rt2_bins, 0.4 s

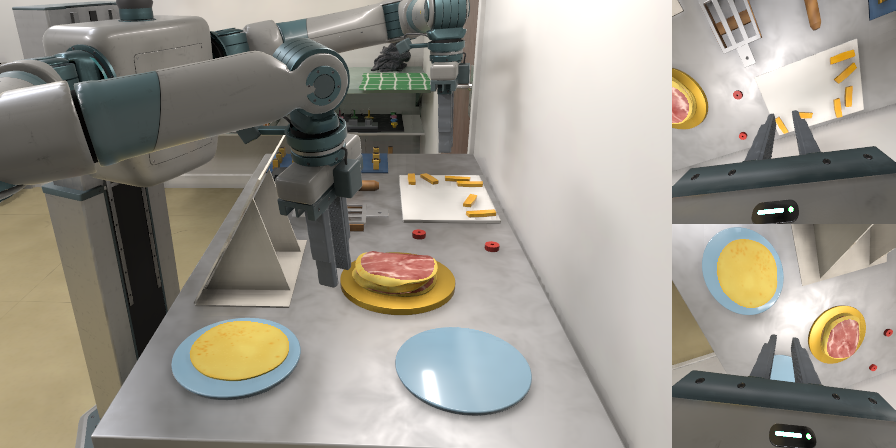R 603 -255 123, 0 18 -98, 0 98 18, 28. L 588 265 153, 5 1 -100, -21 98 0, 31. Camera 913 -831 478, -43 81 -41, 89 46 -2

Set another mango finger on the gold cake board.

0 125 96 132 124 129 128 200 128 128 128 128 128 128 193
